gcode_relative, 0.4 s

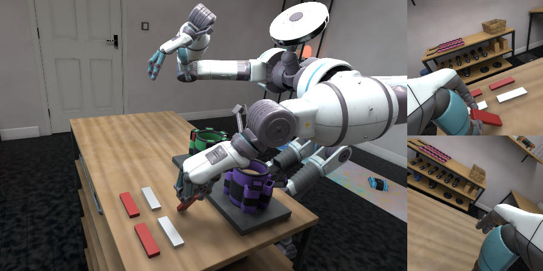R 732 19 259, 0 0 -100, 100 0 0, 119, tips 21 -13 152, 30 130 154, 6 130 155. L 795 565 84, 5 -28 -96, -98 -20 1, 9, tips 21 -38 153, 24 -78 154, 9 -56 79. Camera 980 1054 463, -34 -86 -39, -94 33 10

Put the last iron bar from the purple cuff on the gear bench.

T2 G91 G1 X-3.0 Y19.2 Z-25.0 A0.0 B0.0 C0.0 S0.0
